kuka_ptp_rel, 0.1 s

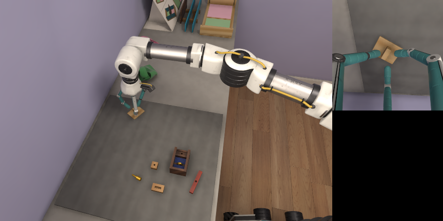R joints 98 32 -96 26 -89 84 121, 781 -414 51, 10 -7 -99, 61 79 0, 34, tips 0 -24 200, 20 11 200, -20 11 200. Torso joints 281. Camera 548 173 846, 9 -59 -80, -99 -10 -3

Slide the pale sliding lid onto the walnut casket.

PTP_REL {A1 -0.18, A2 -0.01, A3 0.02, A4 -0.04, A5 0.01, A6 -0.16, A7 -0.01}
GRIP(19.7)
SET_thumb({thumb_x 0.0, thumb_y 5.0, thumb_z -1.0})
SET_index({index_x -5.0, index_y -3.0, index_z -2.0})
SET_middle({middle_x 5.0, middle_y -3.0, middle_z -2.0})
